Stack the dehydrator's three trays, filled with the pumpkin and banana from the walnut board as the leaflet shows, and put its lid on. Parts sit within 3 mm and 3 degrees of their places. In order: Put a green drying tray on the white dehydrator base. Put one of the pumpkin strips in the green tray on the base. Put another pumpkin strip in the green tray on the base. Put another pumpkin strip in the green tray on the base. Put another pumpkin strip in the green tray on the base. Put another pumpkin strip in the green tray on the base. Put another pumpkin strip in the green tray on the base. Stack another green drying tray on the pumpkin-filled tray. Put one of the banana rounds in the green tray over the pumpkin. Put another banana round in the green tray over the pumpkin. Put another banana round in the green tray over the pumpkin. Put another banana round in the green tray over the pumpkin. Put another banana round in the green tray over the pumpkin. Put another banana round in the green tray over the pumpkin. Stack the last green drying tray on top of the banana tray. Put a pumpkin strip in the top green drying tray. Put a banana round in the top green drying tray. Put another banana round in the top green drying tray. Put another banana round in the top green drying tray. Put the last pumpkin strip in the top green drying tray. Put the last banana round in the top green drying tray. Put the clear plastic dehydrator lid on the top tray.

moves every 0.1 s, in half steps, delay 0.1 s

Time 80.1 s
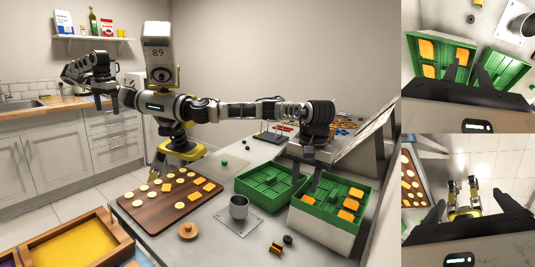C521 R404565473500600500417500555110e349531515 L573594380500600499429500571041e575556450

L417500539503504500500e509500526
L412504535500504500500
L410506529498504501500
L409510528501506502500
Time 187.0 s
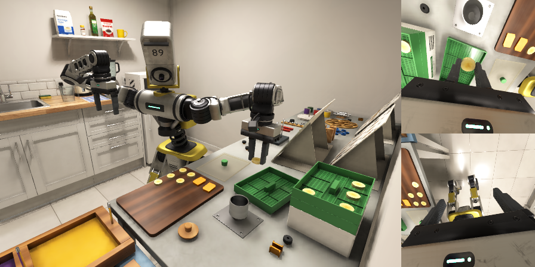C521 R404565472500600500417500555110e349530515 L554588402499600500428499570031e577547470

L589496479
L587500476
L585504474
L578504475
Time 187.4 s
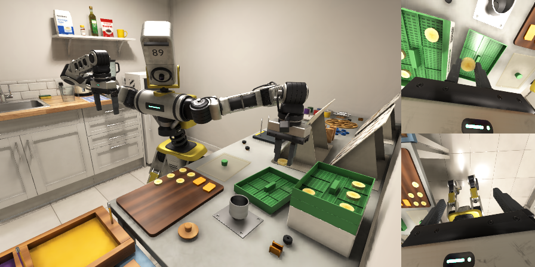C521 R404565472500600500417500555110e349530516 L574587398500600500428500570031e577546468

L570504473
L558504475
L545506474
L533508478
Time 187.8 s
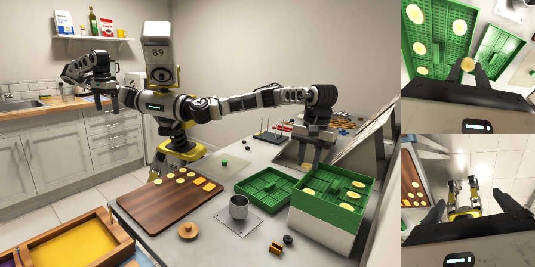C521 R404565472500600500417500555110e349530515 L588588392500600500428500570031e576547461

L521510482
L513508488
L510504493
L505502496
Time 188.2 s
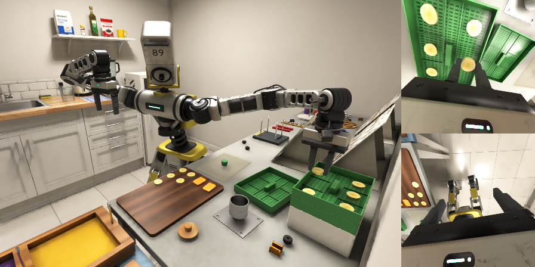C521 R404565472500600500417500555110e349530515 L593590389500600500428500570031e576548458

hold
hold
L498504501
L498510501
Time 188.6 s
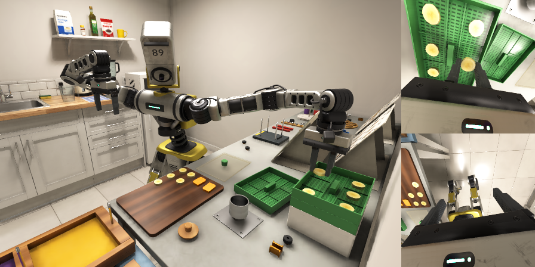C521 R404565472500600500417500555110e349530515 L593590389500600500428500570031e576548458

L498514501
L498518501
L500520500
L500520500e504512502
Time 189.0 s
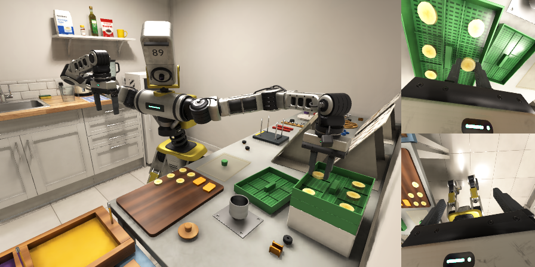C521 R404565472500600500417500555110e349530515 L593594389500600500428500570031e576548458

L498518501
L498518501
L500516500
L500512500
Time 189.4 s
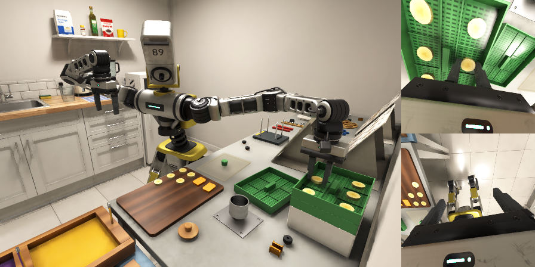C521 R404565472500600500417500555110e349530515 L593598389500600500428500570031e576550459

L500510500
L500506500
L500504500
L500504500
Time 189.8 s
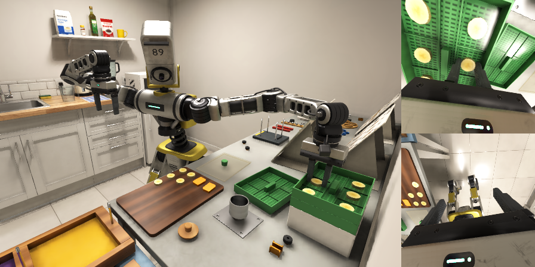C521 R404565472500600500417500555110e349530515 L593599389500600500428500570031e577550459

hold
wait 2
L500504500500502500514
L500504500500502500504
L500502500
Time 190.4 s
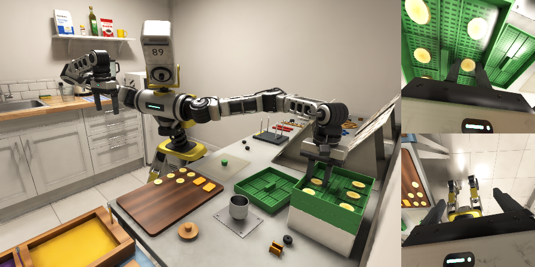C521 R403565472500600500417500555110e349530515 L593600389500600499429500570040e577550459

hold
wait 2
L500498500
L500492500
L502484499
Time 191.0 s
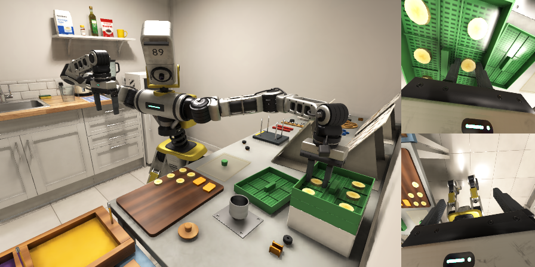C521 R404565472500600500417500555110e349530515 L593599389500600500429500570035e577550459

L502476499
L500468500
L501456502
L485456506500498500505
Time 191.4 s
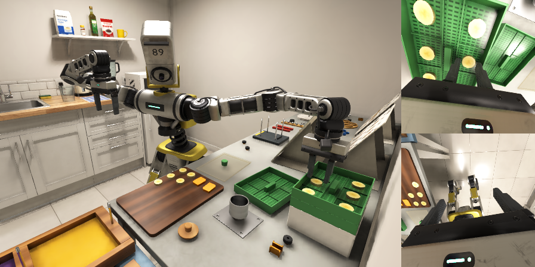C521 R404565472500600500417500555110e349530515 L593593389500600500429500570035e576548458

L455470516
L429484525
L414494528e506500535
L405500530
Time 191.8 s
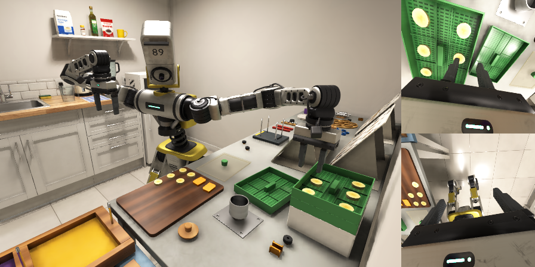C521 R404565472500600500417500555110e349530515 L582587393501600500428501570040e577547465

L404504531501500502500
L403504530
L403506527
L403508527e500504500
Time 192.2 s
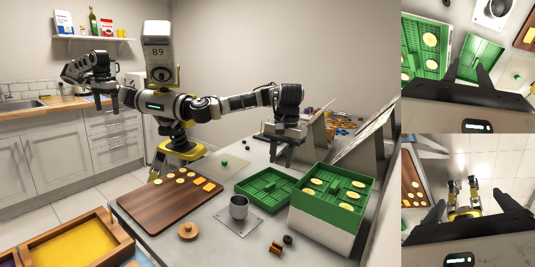C521 R404565472500600500417500555110e349530515 L558588400501600500428501570040e577546468

L404510528
L403512527
L405512526
L405512526
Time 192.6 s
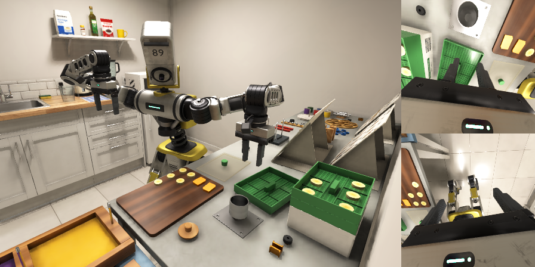C521 R404565472500600500417500555110e349530515 L540590405501600500428501570040e577546465

L405514526e496512454
L405518526
L405518526
L405520526
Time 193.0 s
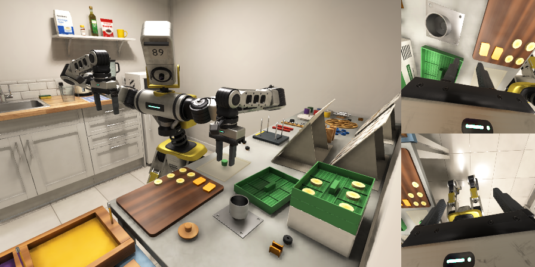C521 R404565472500600500417500555110e349530515 L519594411500600500428501570040e575549453

L407522526
L409524525
L407524526
L406524524
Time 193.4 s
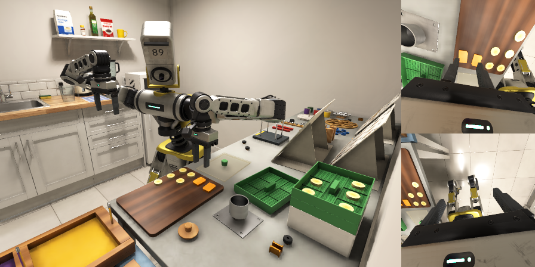C521 R404565472500600500417500555110e349530515 L499598416500600500428500570040e565561431

L406524524e406576400
L407528526e402550418
L409530525e403526432
L416532524e412510448
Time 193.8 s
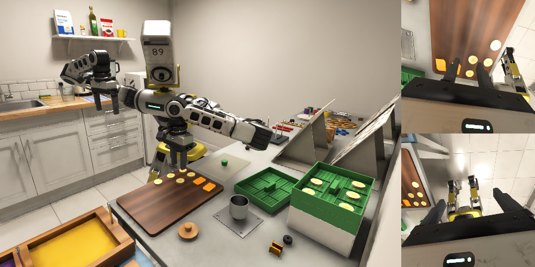C521 R404565472500600500417500555110e349530515 L479604422500600500428500570040e544573412

L427534522e427500462
L441538518
L458544511e462514486
L478544507
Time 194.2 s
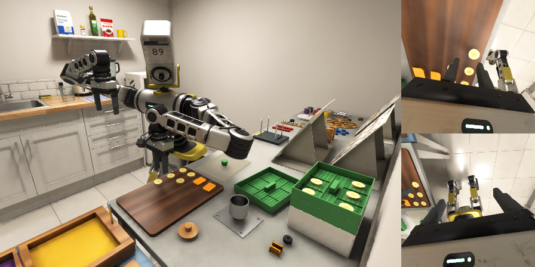C521 R403565472500600500417500555110e349530515 L464612426500600500428500570040e530575405

L492538503
L498532501
L500528500
L500524500
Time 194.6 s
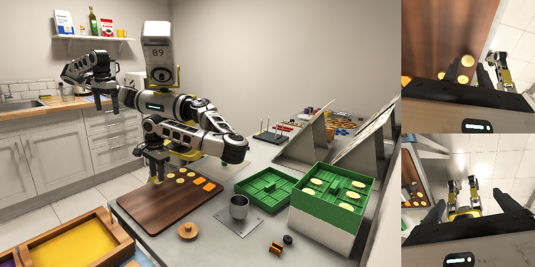C521 R404565472500600500417500555110e349530515 L462620427500600500428500570040e530578406

L500518500
L500512500
L501508502
L500506500
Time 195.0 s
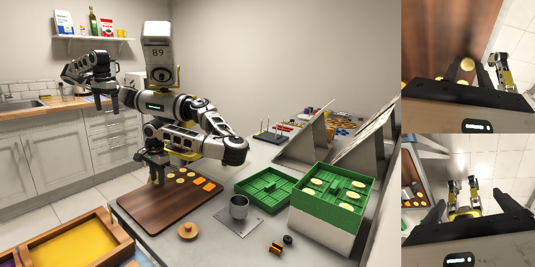C521 R404565472500600500417500555110e349530515 L462624427500600500428500570040e531580406

hold
L500500500
L500500500500500500495
hold
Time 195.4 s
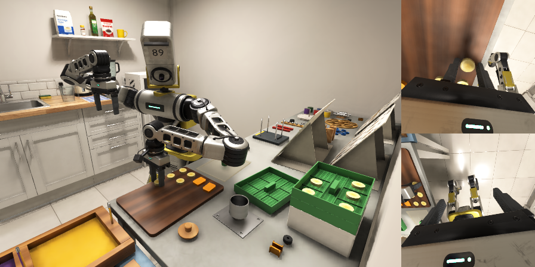C521 R404565472500600500417500555110e349530515 L462625427500600500428500570040e531580406

L500500500500500500495
hold
L500500500500500500495
hold
L500500500500500500495
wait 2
L500496500
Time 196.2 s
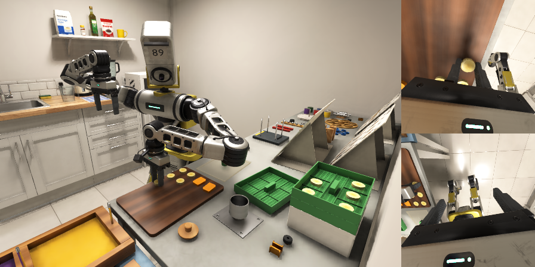C521 R404565472500600500417500555110e349530515 L462625427500600500428500570031e531580406

L500492500
L500488500
L501482502
L501474502
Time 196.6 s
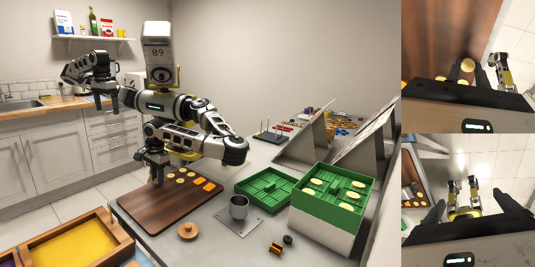C521 R404565472500600500417500555110e349530515 L462622427500600500428500570031e530579406

L503466500
L515460497
L528458494
L543458491
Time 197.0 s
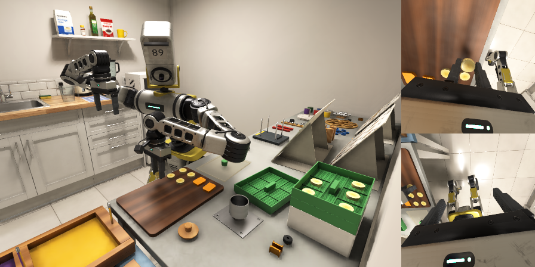C521 R404565472500600500417500555110e349530515 L465614426500600500428500570031e533575406

L556460488
L569462486
L579464486
L585468487
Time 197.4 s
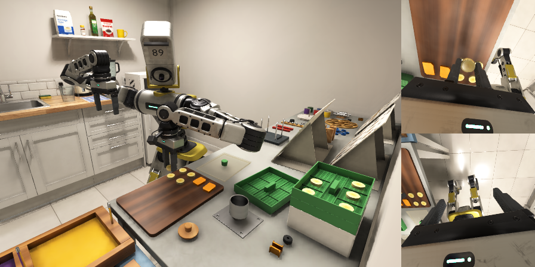C521 R404565472500600500417500555110e349530515 L480605424499600500428500570031e550568415

L588472488
L587474490
L588474492
L588476492
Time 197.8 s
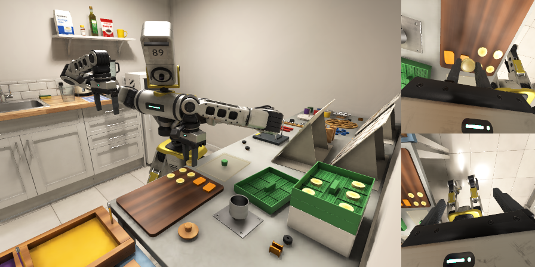C521 R404565472500600500417500555110e349530515 L502598421500600500428500570031e568560436

L588478492
L590478494e540486605
L591480495
L591484492e518478599
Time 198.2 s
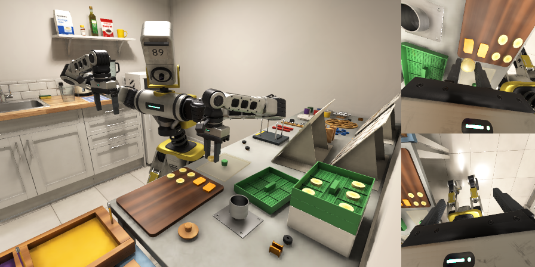C521 R404565472500600500417500555110e349530515 L521594420499600500428499570031e577556459

L591486492e507460597
L590484494
L590484494
L590486491
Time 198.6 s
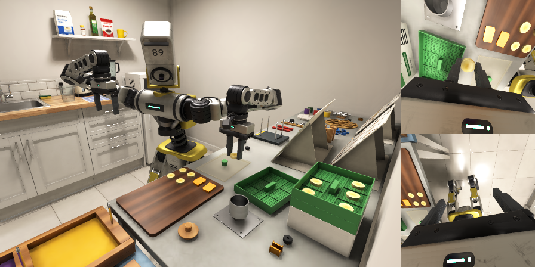C521 R404565472500600500417500555110e349530515 L539591418499600500428500570031e578551477

L592488490
L591490488
L591490485
L591492485
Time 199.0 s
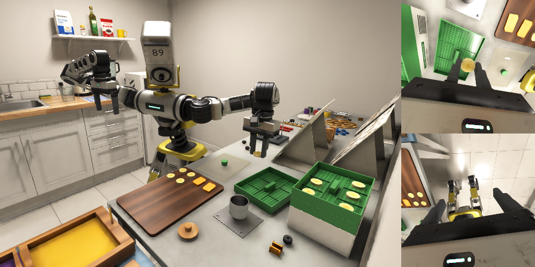C521 R404565472500600500417500555110e349530515 L559588416499600500428499570031e578551483

L593494484
L591496482e499488496
L589498479e497478490
L589500476
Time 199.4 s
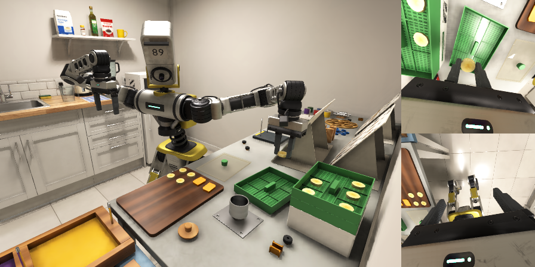C521 R404566472500600500417500555110e349530515 L581587412499600500428499570031e577549483

L588500475
L580502473
L570506473e499490461
L557506473e497482462
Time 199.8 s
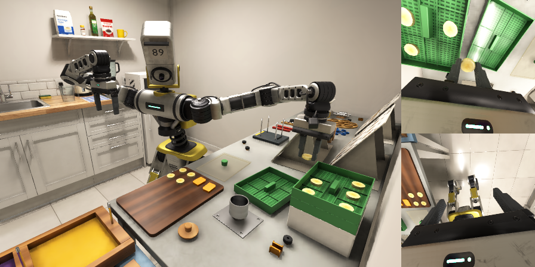C521 R404565472500600500417500555110e349530516 L598588407499600500428499570031e577547475

L545504474
L533508478
L523510481
L514508485
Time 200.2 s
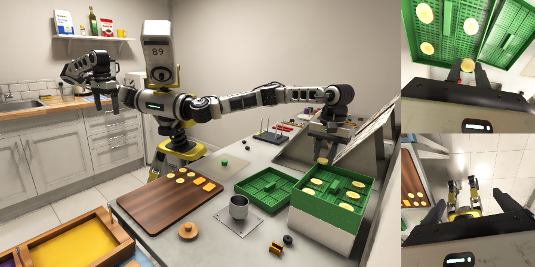C521 R404565472500600500417500555110e349530515 L604589403500600500428500570031e577546468

L508506491
hold
hold
hold
L498502497
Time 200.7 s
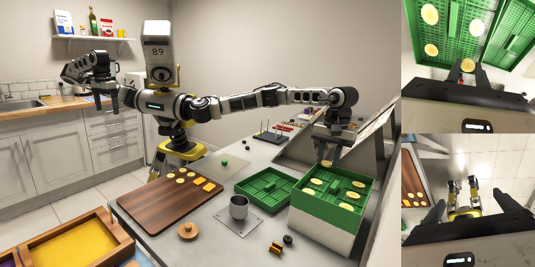C521 R404565472500600500417500555110e349530515 L606590402500600500428500570031e577546467

L496506498500502500500
L496512498
L500514500
L500518500
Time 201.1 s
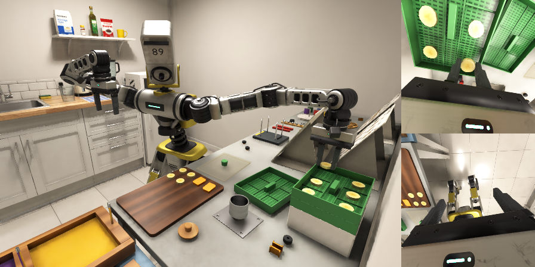C521 R404565472500600500417500555110e349530515 L605592401500600500429500570031e577547467

L500520500
L500520500
L500518500
L500516500
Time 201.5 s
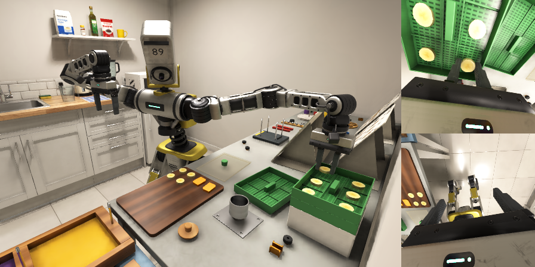C521 R404565472500600500417500555110e349530515 L605597401500600500429500570031e578548468

L500512500
L500510500
L500508500
hold
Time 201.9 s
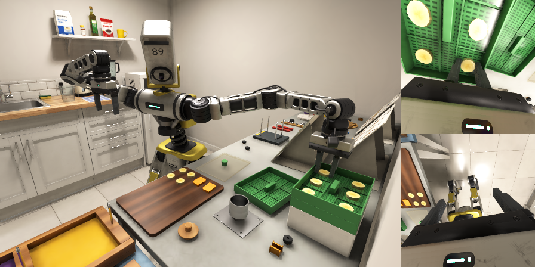C521 R404565472500600500417500555110e349530515 L605599401500600500429500570031e578549468

L500502500
L500502500
hold
hold
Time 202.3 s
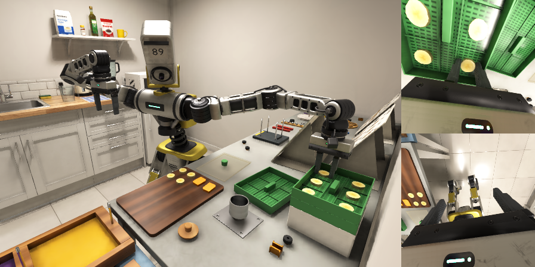C521 R404565472500600500417500555110e349530515 L605600401500600500429500570031e578549468

hold
L500500500500500500514
L500500500500500500504
L500498500
L500492500
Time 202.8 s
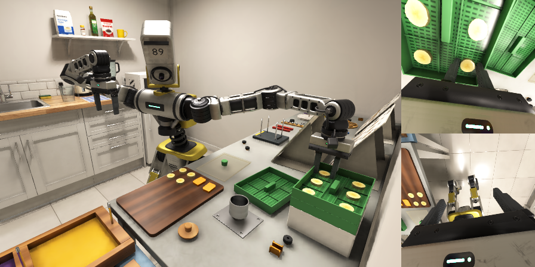C521 R404565472500600500417500555110e349530515 L605599401500600500429500570035e578549468

L500486500
L500480500
L500474500
L500470500
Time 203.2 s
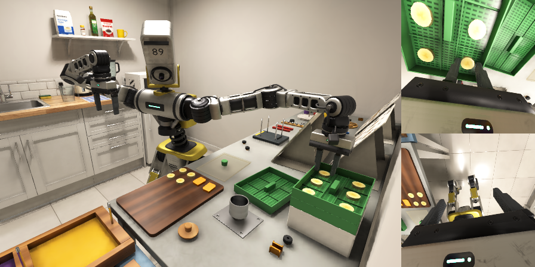C521 R404565472500600500417500555110e349530515 L605595401500600500429500570035e577547467

L500468500
L500466500
L494470505
L481476511
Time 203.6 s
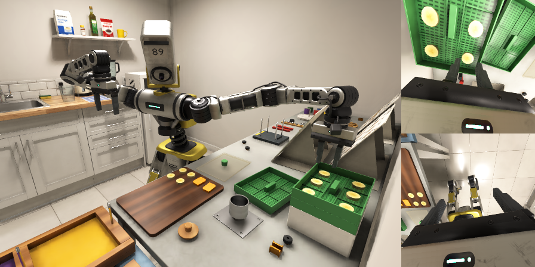C521 R404565472500600500417500555110e349530515 L604588402500600500429500570035e577545467

L464482522500502500500e501500532
L448490531500504500500
L433496537500504500500
L422502540501506502500
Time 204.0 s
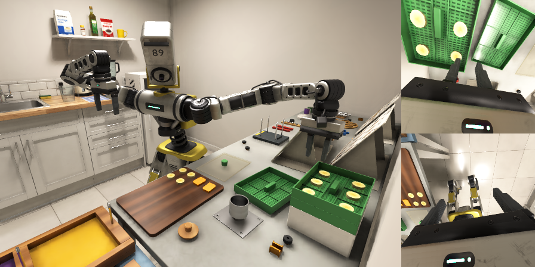C521 R404565472500600500417500555110e349530515 L594586408501600500431501572035e577544477

L418508538501508502503
L424514531500508503500
L435516526500508503500
L444516522501506502496e499510523
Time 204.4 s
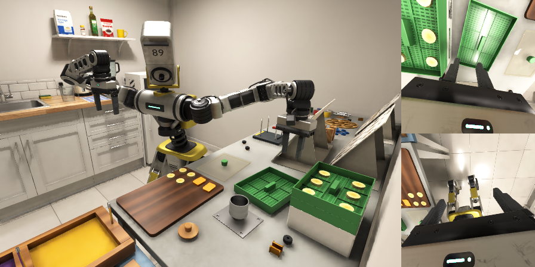C521 R404565472500600500417500555110e349530515 L578588415500600500435500576038e576545486

L457514516501506502500
L468514511
L478510507500504500500
L484506505
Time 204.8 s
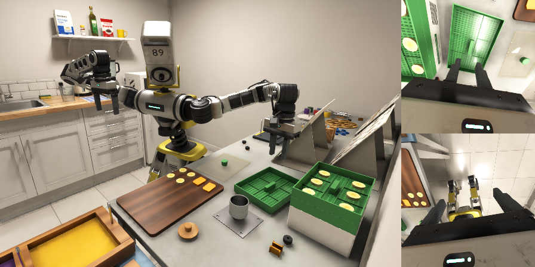C521 R404565472500600500417500555110e349530515 L570591417500600500438500578034e576546489

L490504503
hold
hold
hold
L500504500
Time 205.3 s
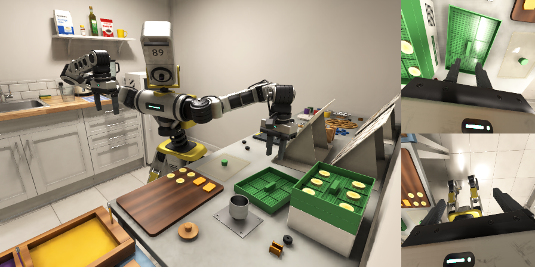C521 R404565472500600500417500555110e349530515 L569591418500600500438500578034e576546489

L500512500500500500503
L500522500
L500530500500500500495
L501542502
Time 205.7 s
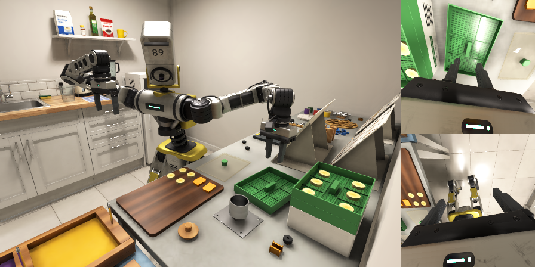C521 R404565472500600500417500555110e349530515 L569596418500600500438500579032e576547489

L501554502
L500566500
L500574500500500500497e506522498
L500566500
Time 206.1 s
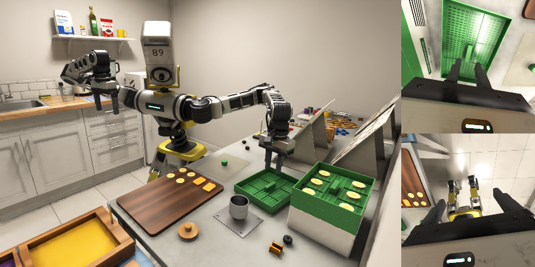C521 R404565472500600500417500555110e349530515 L569610418500600500438500579029e577550490

L500554500
L500540500
L500530500
L500524500
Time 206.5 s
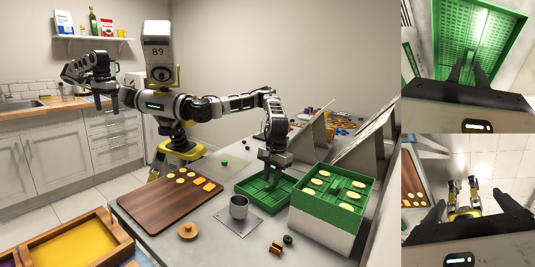C521 R404565472500600500417500555110e349530515 L569619418500600500438500579029e577552488

L500520500500500500503
L500516500
L500514500500500500496
L500508500
